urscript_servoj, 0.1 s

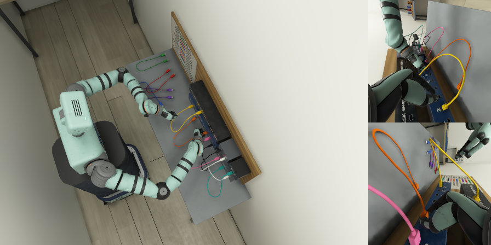R joints 59 52 -50 78 104 -44 -71, 647 -191 970, 68 0 -73, 1 100 1, 2, tips 17 28 104, 14 48 106, 6 38 53. L joints 69 30 -59 108 50 -87 28, 527 -21 1028, 66 26 -70, -36 93 0, 0, tips 13 -32 105, 14 -47 106, 5 -37 62. Torso joints 282. Base. Camera 286 -609 2576, 16 31 -94, 91 -42 2
servoj([1.0225, 0.9011, -0.8704, 1.3528, 1.8130, -0.7650, -1.2338]) # right
rq_move(248) # right
set_thumb([0.017, 0.028, 0.104]) # right
set_index([0.014, 0.048, 0.106]) # right
set_middle([0.006, 0.038, 0.053]) # right
servoj([1.2081, 0.5286, -1.0347, 1.8845, 0.8739, -1.5148, 0.4827]) # left
rq_move(255) # left
set_thumb([0.013, -0.032, 0.105]) # left
set_index([0.014, -0.047, 0.106]) # left
set_middle([0.005, -0.037, 0.062]) # left
set_torso([0.282])
set_base([0.000, 0.000, 0.0000])

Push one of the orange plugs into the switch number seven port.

servoj([1.0391, 0.8600, -0.8597, 1.2720, 1.8435, -0.7832, -1.2879]) # right
rq_move(255) # right
set_thumb([0.019, 0.061, 0.086]) # right
set_index([0.021, 0.014, 0.084]) # right
servoj([1.2093, 0.5268, -1.0356, 1.8683, 0.8730, -1.4992, 0.4712]) # left
set_middle([0.005, -0.037, 0.063]) # left
set_base([0.000, 0.000, 0.0002])
